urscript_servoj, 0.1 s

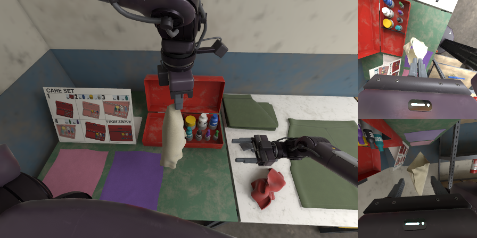R joints 60 44 -94 66 -39 74 20, 466 -111 199, -26 96 -9, -97 -26 1, 70. L joints 149 27 -123 116 -66 45 -73, 407 109 451, 0 0 -100, -91 -42 0, 2. Torso joints 854. Base. Head 17 52. Camera 129 21 758, 59 18 -79, 30 -96 0
servoj([1.0497, 0.7699, -1.6366, 1.1580, -0.6748, 1.2980, 0.3488]) # right
rq_move(92) # right
servoj([2.5969, 0.4775, -2.1500, 2.0210, -1.1559, 0.7789, -1.2724]) # left
rq_move(251) # left
set_torso([0.854])
set_base([0.000, 0.000, 0.0000])
set_head([0.2995, 0.9019])

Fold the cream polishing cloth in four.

servoj([1.0371, 0.7675, -1.6140, 1.1775, -0.6751, 1.2724, 0.3585]) # right
rq_move(101) # right
servoj([2.6011, 0.4796, -2.1548, 2.0215, -1.1505, 0.7808, -1.3141]) # left
rq_move(255) # left
set_base([0.000, 0.000, -0.0002])
set_head([0.3006, 0.9015])
